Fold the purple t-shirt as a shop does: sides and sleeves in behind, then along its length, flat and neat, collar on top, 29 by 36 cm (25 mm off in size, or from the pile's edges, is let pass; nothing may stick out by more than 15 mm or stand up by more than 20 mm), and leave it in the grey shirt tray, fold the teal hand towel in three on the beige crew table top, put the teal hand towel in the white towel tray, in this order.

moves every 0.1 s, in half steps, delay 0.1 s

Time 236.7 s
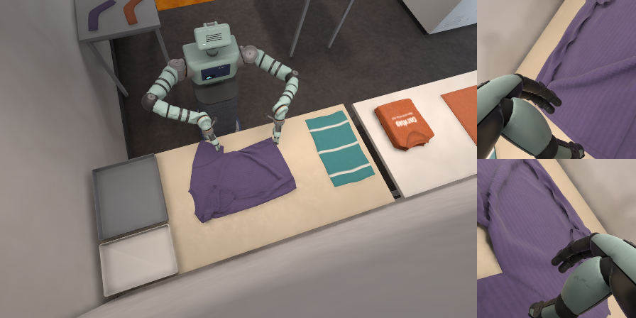C570 R474829393500600500547500412051t512507604i518571605m503571605e393759424 L569825404500600500491500600052t512493604i518428605m503429605e598791494

R452504530500512500500t500502500i500498500 L498514531500486500500t500499500
R452504530501514502500t501507500i500495500m500498500 L499514530500486500500
R454506529500512500500t500501500i500499500m500498500 L499514530500486500500
R454506529500512500500 L498514531500486500500t501495500i500503500m500502500
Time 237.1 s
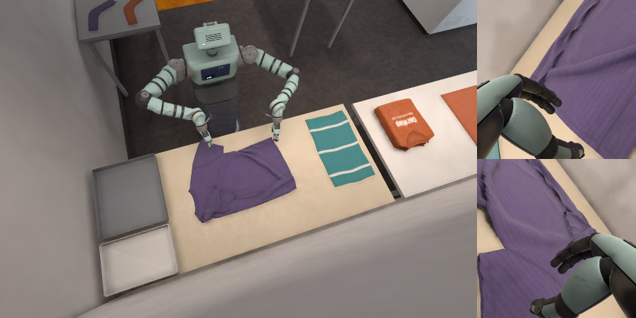C570 R464830398501600499540499408043t513512604i518567605m503569605e385759428 L569828410500600500482500598051t512492604i518429605m503429605e600791499

R454506529501514502500i500501500m500498500 L499514533500486500500t501500500i500501500m500501500
R454506529501514502500i500499500 L500512531500486500500t500495500i500503500m500502500
R457504526500512500500i500499500 L501512528500486500500t500501500i500499500m500501500
R473502518 L499506517i500499500
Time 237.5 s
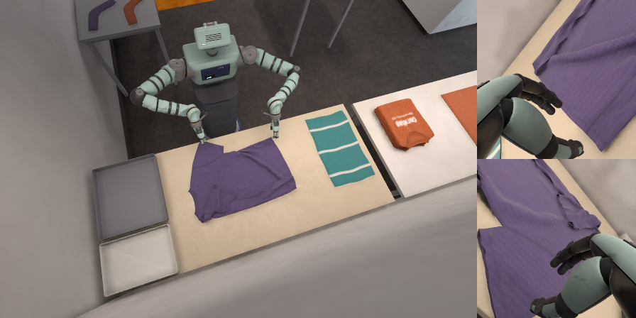C570 R454832404501600499530499405044t513511604i518568605m503568605e377760432 L569832416500600499471501596046t513489605i518431605m503430605e601792503

L498500507i500499500
hold
hold
R500518500t500501500i500499500 L501518492t500501500i500499500m500499500
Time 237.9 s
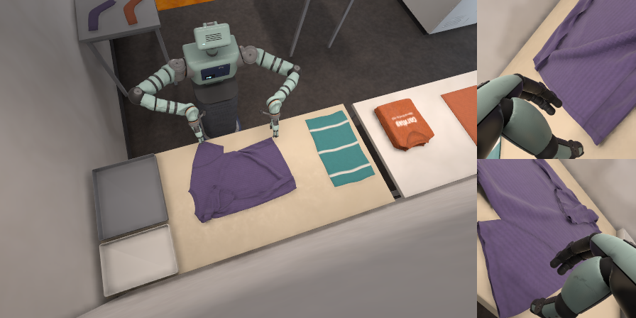C570 R453832405500600500530500405044t513511604i518567605m503567605e377760433 L569832417500600500471500596048t513491605i518430605m503430605e601792504

R499540498e517518483 L501540486t500502500i500498500m500497500
R500548497e515524484 L501546483
R500544497 L503542485t500503500i500498500
R502536499m500499500 L499538490m500499500
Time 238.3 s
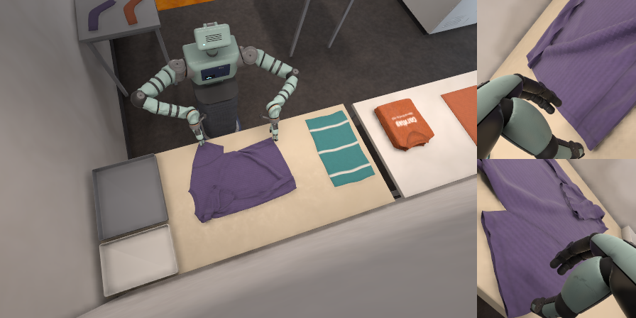C570 R453844404500600500530500405043t513512604i518567605m503567605e379765430 L570843413500600500471500596053t513493605i518428605m503428605e600798501

R500532500 L499534496m500499500
R498530501 L500530500i500499500
R500528503 L498530501
R500526503 L498526501
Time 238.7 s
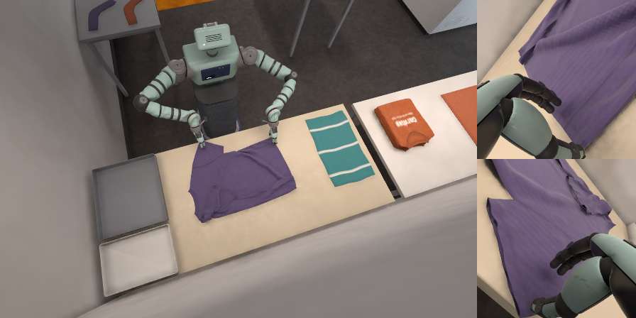C570 R454850404500600500530500405042t513512604i518567605m503567605e381770428 L570850412500600500471500596054t513494605i518427605m503427605e598803501

R498524501 L501522502
R498516501 L500518503
R500510503 L497510503
L498502501
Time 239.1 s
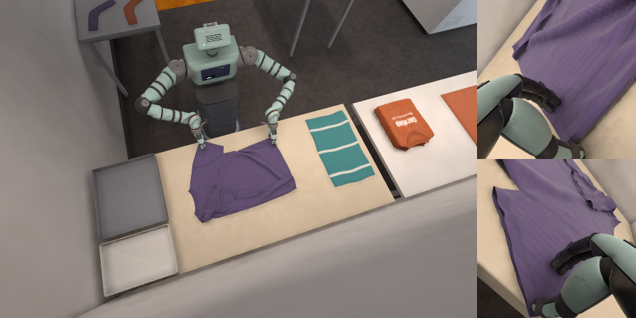C570 R454855404500600500530500405042t513512604i518567605m503567605e381773427 L570855412500600500471500596055t513494605i518427605m503427605e598805501

hold
R498500501
hold
Rt500501500m500500501
Lm501500500
Rt500503500i500498500m500498500 Lt500497500i500503500m501503500
Rt501511499i500493499m500497499 Lt500495500m500502500
Rt502522496i500486498m500493499 Lt501485499i500509500m500505500
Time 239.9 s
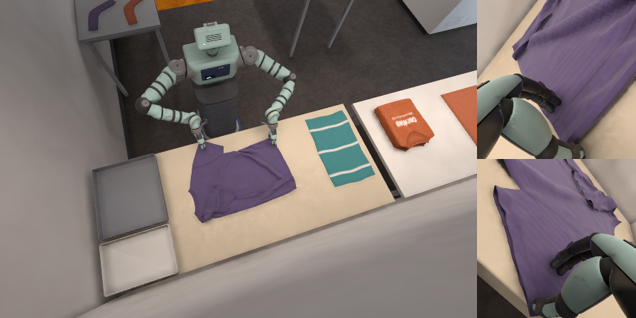C570 R454855404500600500530499405037t513515604i518564605m503565605e381773427 L570855412500600499471501596051t513492605i518428605m504428605e598805501

Rt502526493i499483496m500491498 Lt500496500i500503500m500502500
Rt501517495i499488497m500492498 Lm500502500
Rt500504499i500495499m500494499 Lt500497500i500504500m500502500
Rt499497502i500500501m500497501 Lt501485497i500511498m500506499
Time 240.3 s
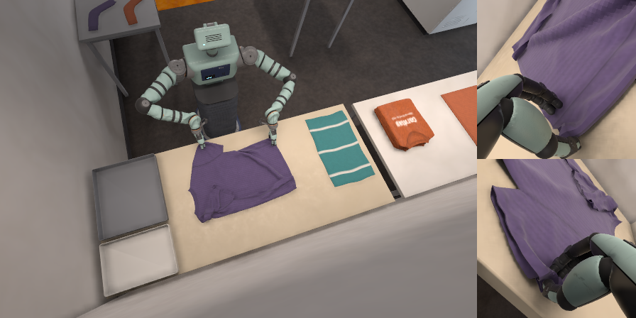C570 R453855404500600500530500405005t514536600i517551602m504556603e381773427 L570855412500600499471501596042t513486604i518432605m504431605e598805501

Rt499494503i500502502m500500502 Lt502473493i499518497m500509499
Rt499489503i500506502m500503501 Lt502473491i499519495m500511498
Rt499486503i501509502m500505501 Lt501487496i500510498m500508499
Ri501508501m500505501 Lt500501501i500502500m500504500
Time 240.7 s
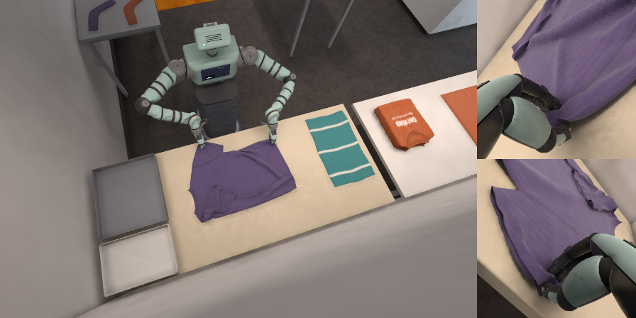C570 R453855404500600500530500405018t513526603i517555605m503557604e381773427 L570855412500600500471500596004t514462599i517448602m504442603e598805501

Rt500491501i501507501m500504501 Lt499506503i500500501m500501501
Rt500493501m500503501 Lt499507503i500499501
Ri500503501 Lt499506503i500498501
Rt500500501i500499500m500499500 Lt499504502i500498501m500500501
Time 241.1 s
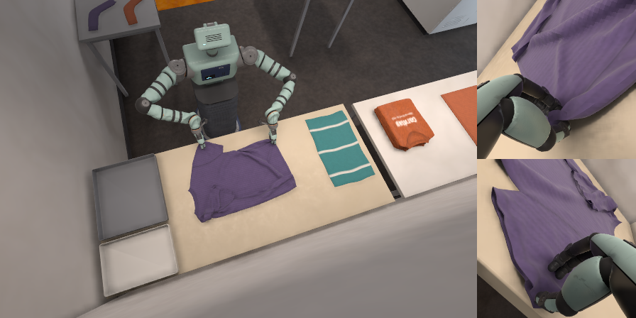C570 R454855404500600500530499405031t513517605i518561606m504561605e381773427 L570855412500600500471500596011t513469602i517448604m504443604e598805501

Rt501509498i500495499m500497499 Lt500505502i500497501m500499501
Rt501519495i499489497m500494498 Lt500509501i500494501m500497501
Rt502525492i499486496m500492498 Lt500512501i500492501m500495501
Rt501516495i499490497 Li501492501
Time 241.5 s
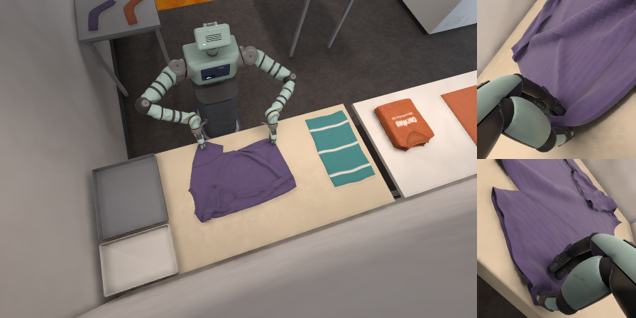C570 R453855404500600500530500405013t513529602i517554604m504557604e381773427 L570855412500600500471500596020t513476604i517444605m504442605e598805501

Rt500504500i500497500m500497500 Li501493501m500496501
Rt500498502i500500501 Lm500496500
Rt500496502m500500501 Li500496500m500497500
Ri500500501 Lt500498500i500501500m500501500
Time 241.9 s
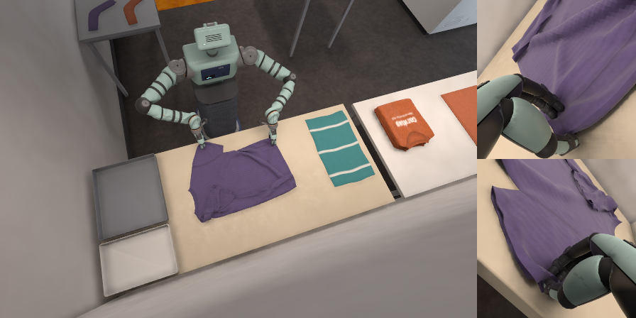C570 R453855404500600500530500405004t513535602i517550604m504553604e381773427 L570855412500600500471501596033t513483604i518437605m504437605e598805501

Rt500496502i500502501m500501501 Lt500490499i500506499m500504500
Rt499493502i501504501m500502501 Lt502478494i499515497m500508498
Rt499491502i501505501m500503501 Lt503469488i499521494m500511497
Rt499491501i501505501m500503501 Lt502479491i499515495
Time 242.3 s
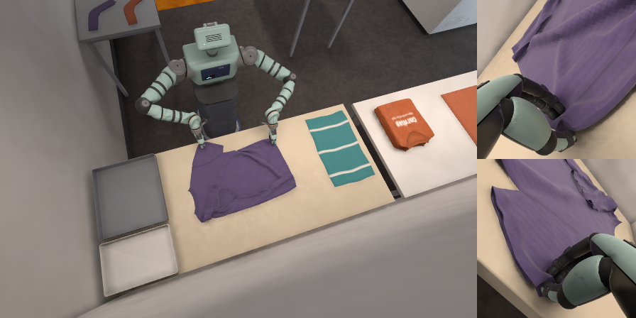C570 R453855404500600500530500405013t513528604i518553605m504554605e381773427 L570855412500600500471500596004t514464600i517450603m504445603e598805501

Rt500493501i500504501m500503501 Lt500495499i500505499m500504500
Rt500496501i500501501m500500501 Lt500499501i500503500m500501501
Rt501500500 Lt500502502i500501500m500499501
Rt501508498i500496499m500498499 Lt499509503i500497501m500497501
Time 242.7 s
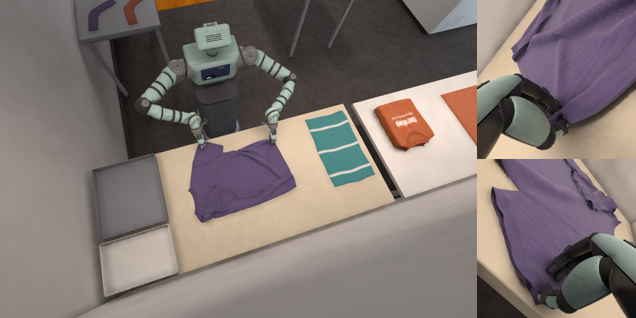C570 R454855404500600500530499405020t512523605i518555606m504555606e381773427 L570855412500600500471500596002t514464601i517450604m504448604e598805501

Rt501514496i500492497m500496498 Lt499514503i500494501m500496501
Rt501511497 Lt499513503i501494502m500496502
Ri500496499 Li501494502
Rt500505499i499497500m500498500 Lt500500501i500499501m500501501
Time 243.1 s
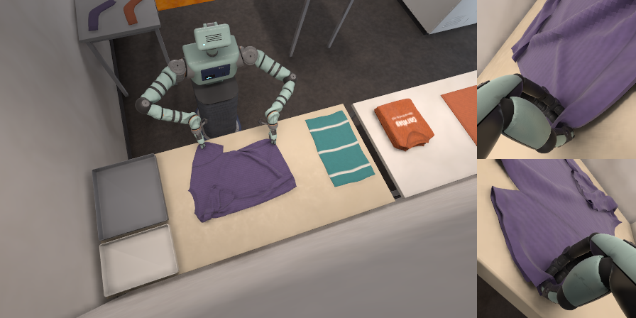C570 R453855404500600500530500405004t513534602i518549603m504552604e381773427 L570855412500600500471500596019t513476604i518445605m504444605e598805501

Rt501513495i499492497m500495498 Lt501493499i500502500m500501500
Rt503520490i499486494m500492497 Lt501485496i500508498m500504499
Rt503523488i499484493m500491497 Lt500497500i500504500m500504500
Rt503522489 Lt501491497i500507498m500504499
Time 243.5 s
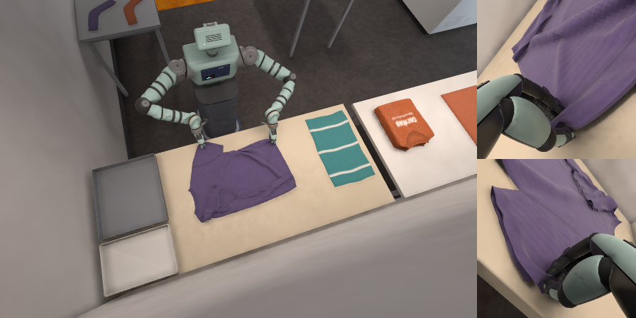C570 R454855404500600500530500405000t513536602i516549604m503547603e381773427 L570855412500600500471500596007t513468603i518449605m504447605e598805501

Rt503520490 Lt502481491i499514494m500507497
Rt505523488i503482492m501494497 Lt504472485i499519491m500510496
Rm501493497
Rt505524486i501480491 Lt504475486i500518492
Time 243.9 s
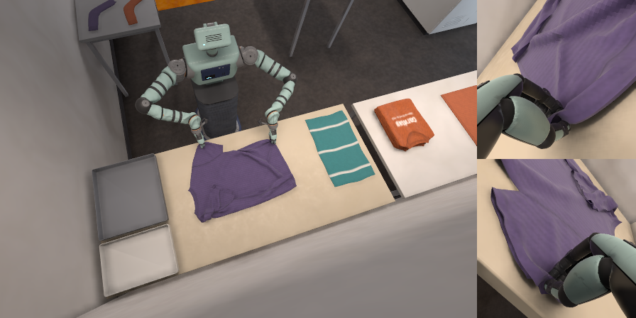C570 R453855404500600500530500405000t513537602i517548604m503547603e381773427 L570855412500600500471500596000t512464602i516451604m503451603e598805501

Rt504525485i498480490m501492496 Lt505474485i501520491m501508496
Rt503526485i497480490
Ri497479490m500492497 Lt505473485i501521490m501509496
Li499521490
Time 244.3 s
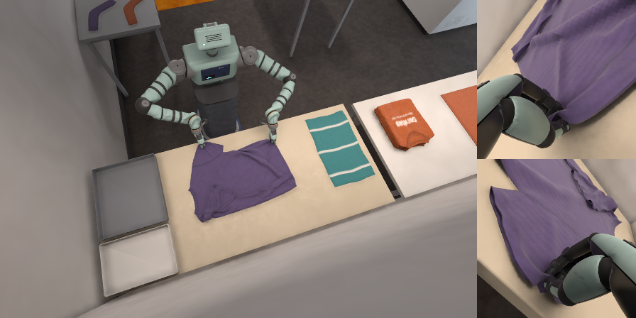C570 R454855404500600500530500405000t513537602i518548604m504546603e381773427 L570855412500600500471500596000t513464602i518451604m504452604e598805501

Rt504526484 Lt504473484
Rt504527484i498478489m501492496 Lm500510496
Rm501492496 Lt504472484
Li499522489
Rt504528484
Lt504472483m499510495
hold
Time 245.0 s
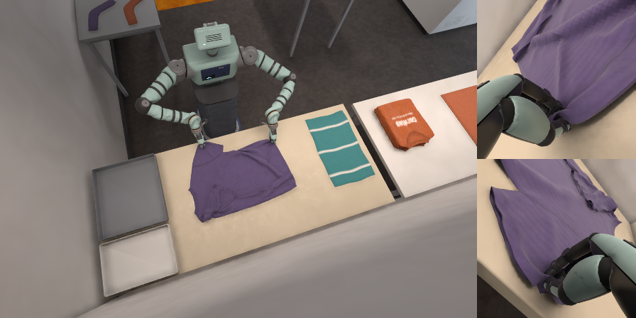C570 R454855404500600500530500405000t513537603i518548605m503545604e381773427 L570855412500600500471500596000t514464603i518451605m504452605e598805501

Rt504528483i498477489m501491496 Lm500511495
R500494500 L500498503t504471483i498523489
R500484497i498477488 L504492505
R500474497t504529482i498477488m501491495 L507486508
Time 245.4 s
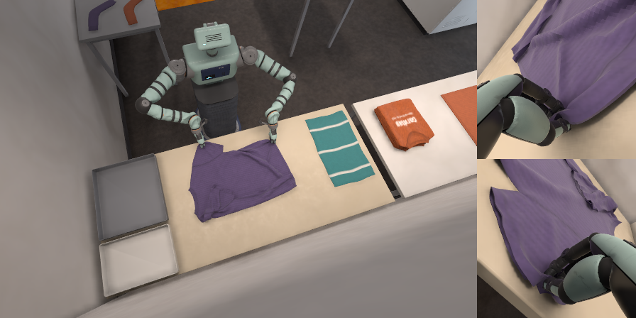C570 R454854403500600500530500405000t513536603i518548605m503544604e381773427 L570855412500600500471500596000t514464603i518451605m503453604e598805502

R500468497 L508482509
R500468497e503476503 L509480508t504470482i499524488m501510495
R502468496m501491495 L508480506
R502468496 L507482508
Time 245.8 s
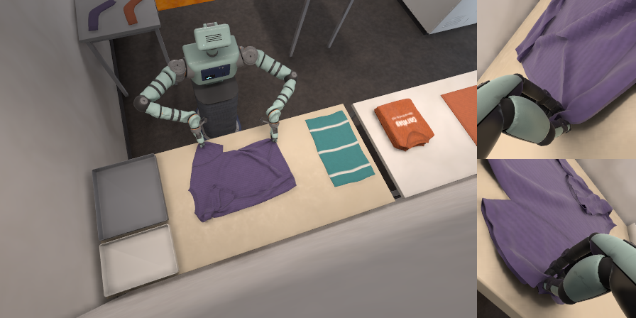C570 R454847402500600499530499405000t513536603i518548605m503544604e381768428 L572851414500600500471500596000t513465603i517452605m504453605e599802503

R500470497 L508484509
R502472499 L508484506
R500484500 L504488505
L500494503
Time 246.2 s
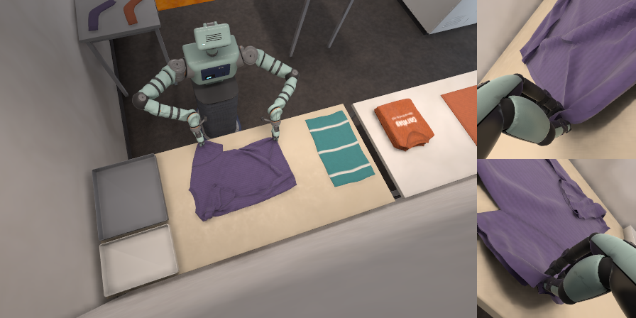C570 R454842401500600500530500405000t513537603i518548605m502544604e380765429 L574848415500600500471500596000t513465603i517452605m505453605e600800505

hold
hold
hold
R503476492 L502488499
R507454481497498500500 L505482496
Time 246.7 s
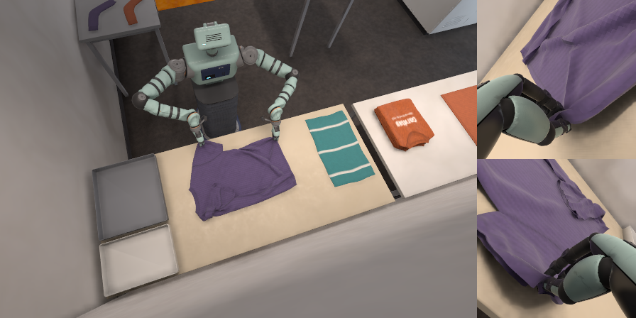C570 R455839399500600499530499405000t513537603i518548605m502544604e380764430 L574847414500600500471500596000t513465603i517452605m505453605e600800504

R506450476496496498500 L506480495
R506452474496496498500 L505480493
R508454469 L505480490
R508456467497498500500 L507482489
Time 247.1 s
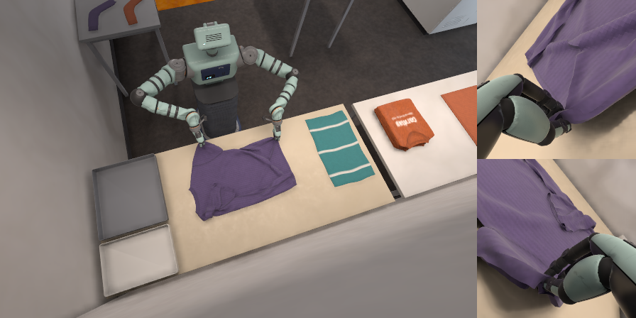C570 R457829393501600497532497405000t513537603i518548605m502544604e380759431 L575843412500600500471500596000t513465603i517452605m505453605e600798503

R510460465496496498500 L507484489
R511464464496496498500 L505484488
R513466463 L505484488
R513468460497498500500e523488490 L505486488
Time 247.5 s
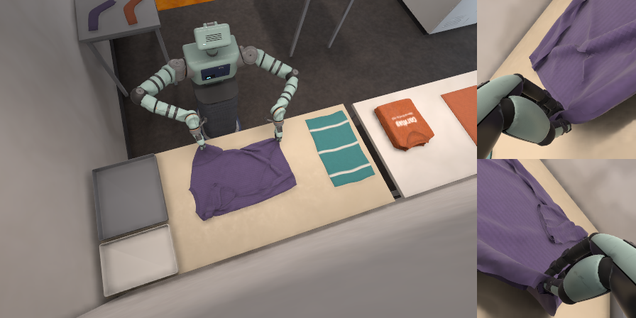C570 R460822384502600495535495406000t513537603i518548605m502544604e382757430 L577841409500600500471500596000t513465603i517452605m505453605e600797501

R513470457496498498500 L505488485
R513470454 L507486484
R515472450497498500500 L507486484
R515474447 L507488481
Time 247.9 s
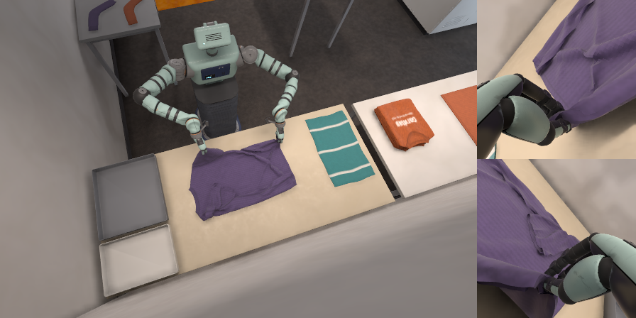C570 R463816374502600494536493407000t513537603i518548605m502544604e387755428 L578839405500600500471500596000t513465603i517452605m505453605e598796498

R517476446496498498500 L507488481
R519478442 L509488479
R519480439497498500500 L509490479
R517482443 L507490481
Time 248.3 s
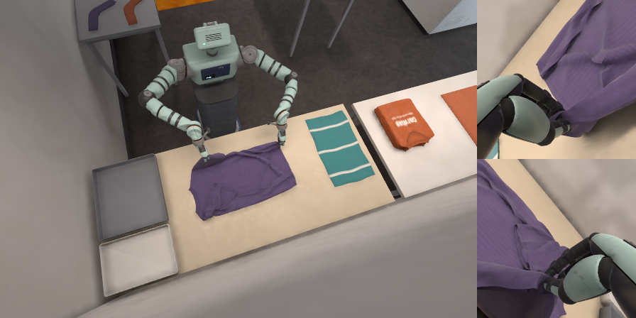C570 R468812359503600493537492408000t513537603i518548605m502544604e394757425 L581837400500600500471500596000t513465603i517452605m505453605e596796494

R510488465i498476488 L505492488
hold
Rt505530482
hold
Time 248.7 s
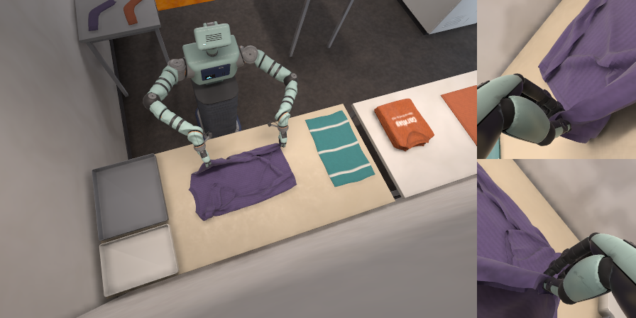C570 R469811356503600492537492408000t513536603i518547606m502544604e397758423 L581836398500600500471500596000t513465603i517452605m505453605e596796493

R500496503499500498500
R498498501
R498498501m502491495
hold
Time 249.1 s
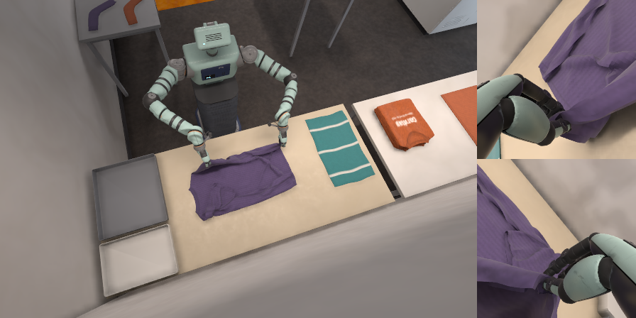C570 R469811356503600492537491408000t513537603i519547606m503544604e397758423 L581837398500600500471500596000t513465603i517452605m505453605e596796493

R498496504
R498496507i497476487 L497496505 B501500500
R497498508 L497496508 B503500500
R496498511 L498498510 B505500500
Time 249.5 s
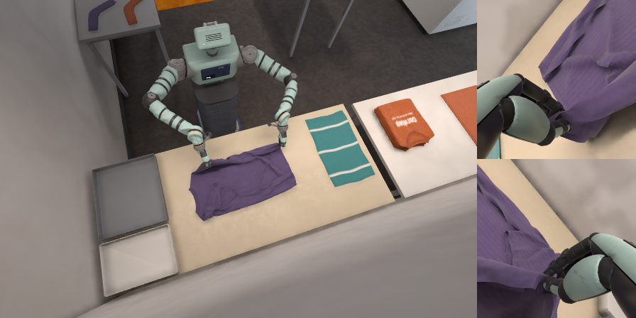C570 R468811356504600491537491408000t513537603i519547606m503544604e397758423 L581836399500600500471501596000t513465603i517452605m505453605e596796493

R496498514 L498500513 B506500501
R493498516e495490504 L493498516 B508500501
R491496521e493492504 L493496519 B510500500
R491496523e490498503 L493496522 B511500500
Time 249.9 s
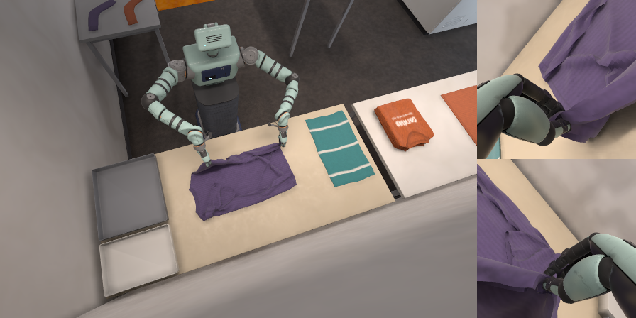C570 R469811356504600491537491408000t513537603i519547606m503544604e396756421 L581837399500600499471501596000t513465603i517452605m505453605e599796492

R492500525e490500506 L491498523 B511500501
R491498526 L492496525 B513500501
R489498530 L491496529 B514499501
R491498529 L489496528 B515499501
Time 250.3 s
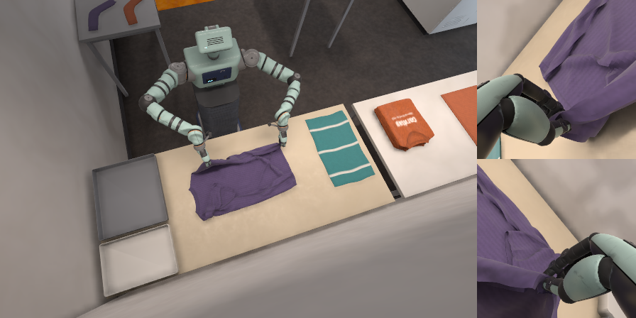C570 R469811356504600491538491408000t513537603i519547606m503544604e393755417 L581837399500600499470501595000t513465603i517452605m505453605e602795491

R486496530 L488496529 B515500501
R488496532 L489496530 B515500501
R490496535 L490496532 B516500501
R489496533500502500500 L489498530 B516500501
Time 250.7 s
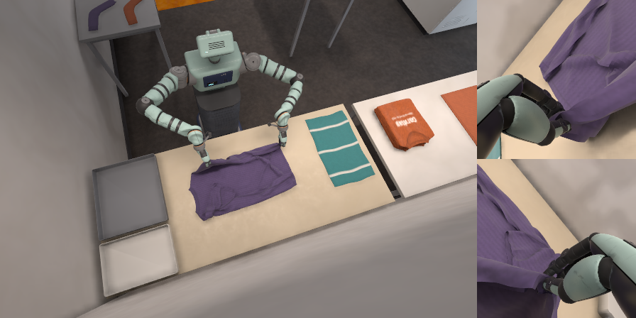C570 R469811356504600491538491408000t513537603i519547606m503544604e391754413 L581836399500600499470501595000t513465603i517452605m505453605e606793490

R489498530 L489498530501502502500 B516500501
R489498530 L489496530 B516500501
R489496530 L489496528 B515500500
R491496529 L491496526 B514499500
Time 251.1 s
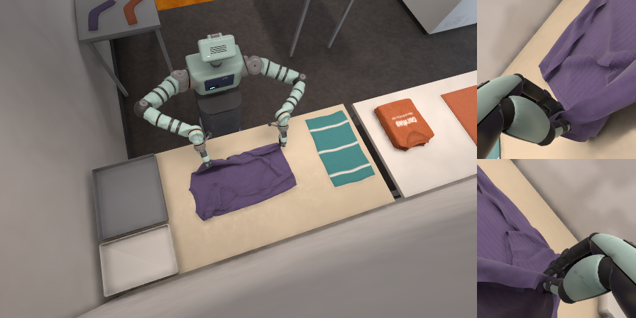C570 R469811356504600491537490408000t513537603i519547606m503544604e390753408 L581837398500600500471500596000t513465603i517452605m505453605e610792488

R489496528 L491496526 B513499501
R490498525 L490498525 B512500501
R491498523 L493496522 B511500501
R494496521 L494496521 B510500501
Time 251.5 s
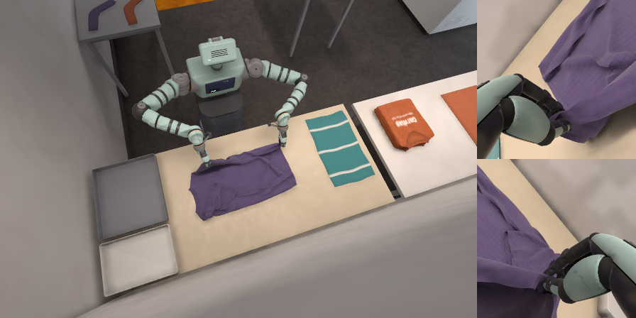C570 R469811356504600491538490408000t513537603i519547606m503544604e389753405 L581836399500600500470500596000t513465603i517452605m505453605e612790486

R494496518 L494498518 B508500500
R495498515 L496498514 B507500500
R495496512 L496496511 B505500501
R497496508 L495496507 B503500500
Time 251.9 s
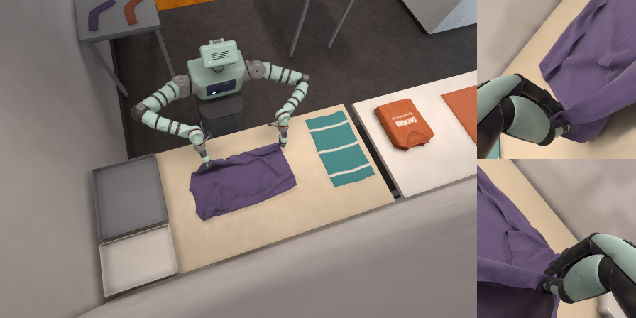C570 R469811356504600491538491408000t513537603i519547606m503544604e388753403 L582837399500600500470500595000t513465603i517452605m505453605e614789486

L497496505
hold
hold
hold
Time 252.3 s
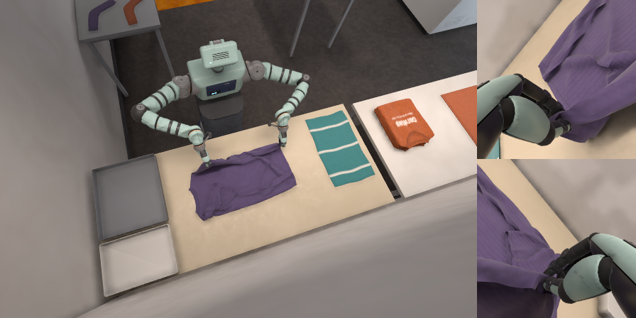C570 R469811356504600491538491408000t513537603i519547606m503544604e388753402 L581837399500600500470500595000t513465603i517452605m505453605e614789485

hold
hold
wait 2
R506502479 L502500493
R515510456497500500500 L506504482
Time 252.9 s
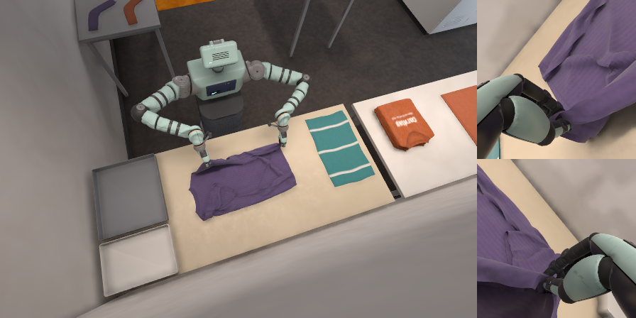C570 R469811354504600492538491408000t513537603i519547606m503544604e389753401 L582837398500600500470500595000t514465603i517452605m505453605e614790485

R518514448 L507506478
R517516449496500498500 L507506478
R515518453 L506506482
R513520457496500498500 L505506485
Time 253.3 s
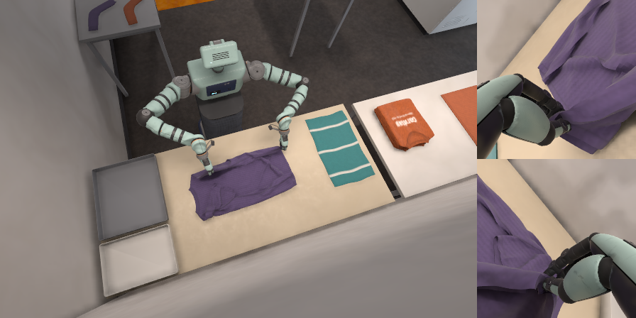C570 R474816342504599490538489408000t513537603i519547606m503544604e395757397 L583839393500600500470500595000t514465603i517452605m505453605e613792481

R512522458496500498500 L505506485
R513524460 L504506483
R513524460496500498500 L505508485
R511528464 L504508486
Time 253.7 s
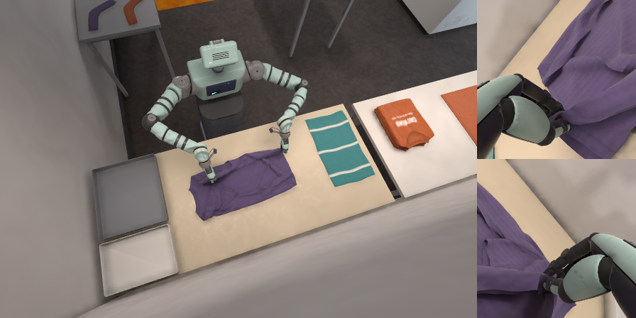C570 R477822333505599488538487408000t513537603i519547606m503544604e401762393 L585841389500600500470500596000t514465603i517452605m505453605e611795479

R511528467e531520484 L504508489
R510530468 L502508490
R511534470 L502510490
R509538471 L502510490
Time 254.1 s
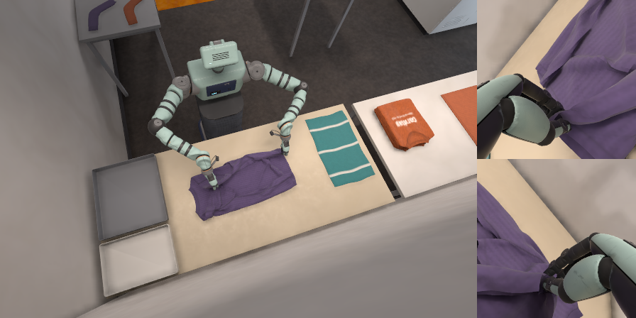C570 R480829325505599488538487408000t513537603i519547606m503544604e408767389 L586844386500600500470500596000t514465603i517452605m505453605e611797477

R508542472 L502512490
R508542475 L501512492
R507546478 L502514493
R507546481 L500512494
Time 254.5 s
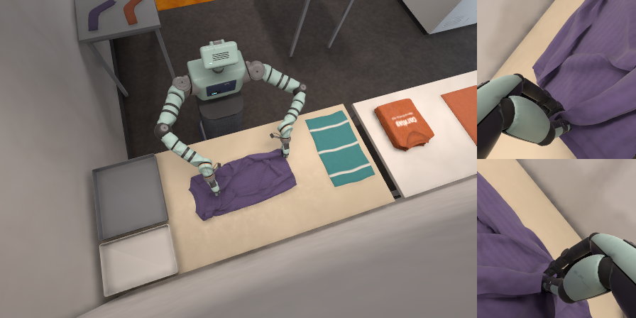C570 R482841318505599488538487408000t513537603i519547606m503544604e414774387 L587848383500600500470500596000t513465603i517452605m505453605e609800475

R504526489 L500506497
hold
hold
hold
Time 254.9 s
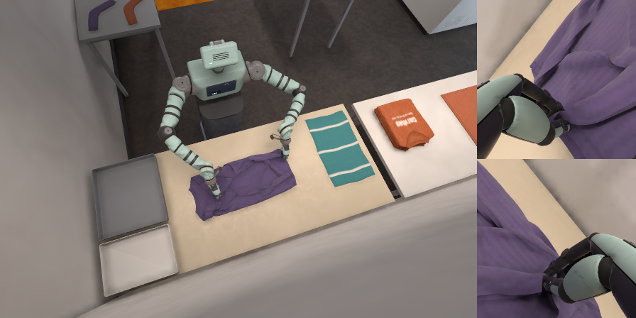C570 R482844317505599487538486408000t513537603i519547606m503544604e416777387 L587849383500600500470500595000t513465603i517452605m505453605e609800475

hold
R498498501499500498500
hold
R499502498501500502500 L500498500503500500500
